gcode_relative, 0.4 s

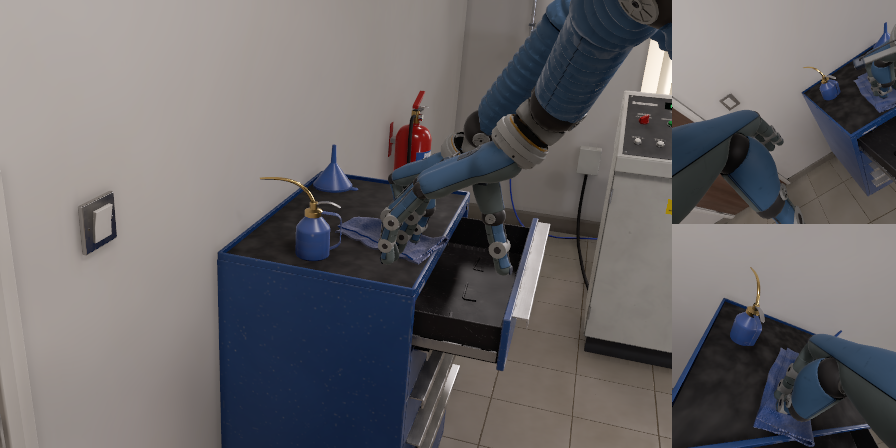R 750 -503 199, 3 -2 -100, 89 -45 4, 0, tips 24 63 198, 37 80 200, 7 84 199, -22 84 194. L 592 -99 339, 0 0 -100, -100 0 0, 154, tips 26 17 196, 37 -167 198, 7 -168 200, -22 -169 194. Camera 411 1042 840, 30 -88 -37, -94 -33 4

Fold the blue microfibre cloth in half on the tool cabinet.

T1 G91 G1 X-0.2 Y0.2 Z1.2 A0.0 B0.0 C0.0 S0.4
T1 M100 (thumb) -0.4 2.0 -1.1
T1 M100 (index) 0.2 -0.7 -0.6
T1 M100 (middle) 0.0 -1.2 -0.1
